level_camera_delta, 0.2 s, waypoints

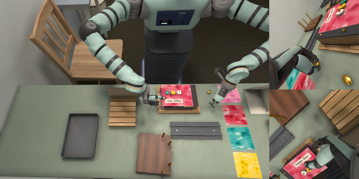R 85 788 329, 91 42 -1, -42 91 0, 50, tips 12 8 104, 20 70 105, 5 71 105. L 366 844 340, 0 100 0, 53 0 85, 10, tips 13 -27 104, 20 -50 105, 5 -49 105. Base. Camera 883, -5 89 45, 100 5 0

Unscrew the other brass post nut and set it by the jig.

R501505501500500501501t500500500i500499500m500500500 L501517500500506500490t499493498i499504499m500505498 B500500500
